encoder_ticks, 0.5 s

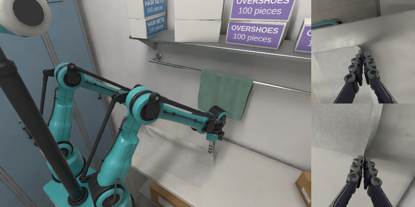R joints 23 33 127 0 90 65, 544 -394 100, 0 0 -100, 100 4 0, 3. L joints -13 27 132 0 89 -75, 528 68 100, 1 0 -100, 100 4 1, 3. Torso joints 163. Camera -121 -573 868, 64 52 -56, 60 -80 -7
2308,2425,3496,2050,3068,2789,3,1905,2355,3546,2045,3066,1193,3,163

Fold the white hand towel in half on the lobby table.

2376,2303,3619,2048,3071,2721,5,1857,2224,3664,2045,3070,1240,5,163
